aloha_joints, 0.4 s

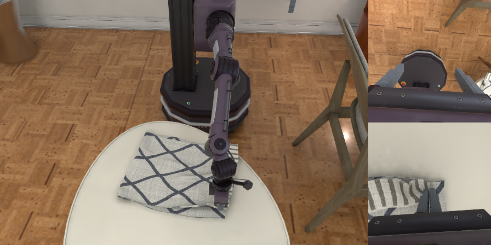R joints -35 101 -70 39 25 53 -62, 111 -861 376, 0 -9 -100, -3 -100 9, 3. L joints 169 -1 -124 90 -49 78 -172, 372 -49 765, 0 0 -100, 0 -100 0, 110. Torso joints 216. Camera 86 -1522 1489, -10 69 -71, 99 11 -3
[2.943, -0.024, -2.161, 1.573, -0.847, 1.370, -3.005, 1.00, -0.607, 1.763, -1.221, 0.672, 0.435, 0.922, -1.090, 0.03, 0.216]

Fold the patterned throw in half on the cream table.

[2.943, -0.023, -2.161, 1.574, -0.847, 1.369, -3.005, 1.00, -0.675, 1.702, -1.089, 0.553, 0.362, 1.000, -1.149, 0.34, 0.216]
